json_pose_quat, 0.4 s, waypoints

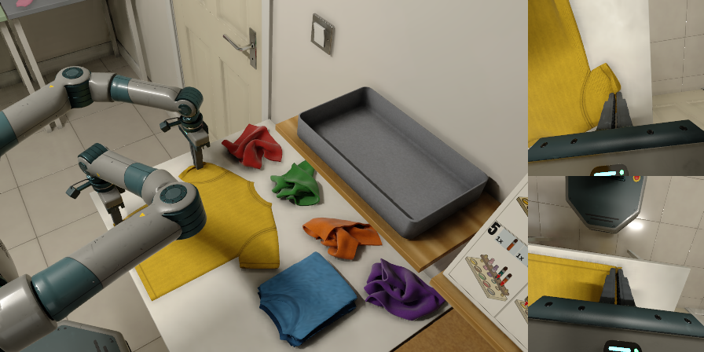R 404 135 14, 0 0 -100, 0 100 0, 5. L 716 225 14, 0 0 -100, 0 100 0, 5. Base. Camera 310 -815 1115, 37 58 -73, 84 -54 0
{"right": {"position": [0.404, 0.135, 0.014], "rotation": [0.002, 0.001, -1.000, 0.000], "gripper": 0.005}, "left": {"position": [0.716, 0.225, 0.014], "rotation": [0.002, -0.001, 1.000, -0.001], "gripper": 0.005}, "base": [0.000, 0.000, 0.000]}

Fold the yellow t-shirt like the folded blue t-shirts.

{"right": {"position": [0.403, 0.131, 0.012], "rotation": [-0.001, -0.001, -1.000, 0.000], "gripper": 0.006}, "left": {"position": [0.716, 0.221, 0.010], "rotation": [0.001, -0.001, 1.000, 0.001], "gripper": 0.006}, "base": [0.000, 0.000, -0.001]}
